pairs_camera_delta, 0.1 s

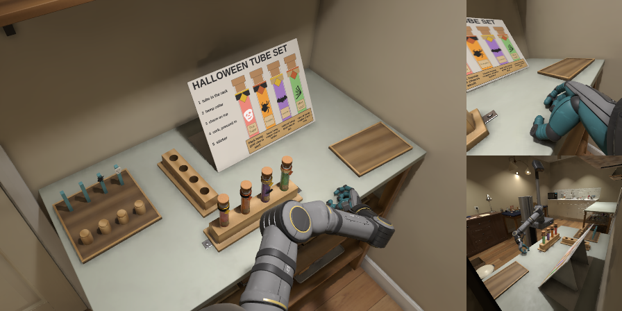R 295 126 1175, -66 5 75, 57 -62 54, 15, tips 14 20 91, 14 58 91, 5 36 62. Base. Camera 960, 0 -67 -74

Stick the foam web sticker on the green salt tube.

position x=+1 y=-6 z=-5 grip=+1 thumb thumb_x=+0 thumb_y=+0 thumb_z=-1 index index_x=+0 index_y=+0 index_z=+0 middle middle_x=+0 middle_y=+0 middle_z=+0 | base forward=+0 left=+0 turn_left=+0.0
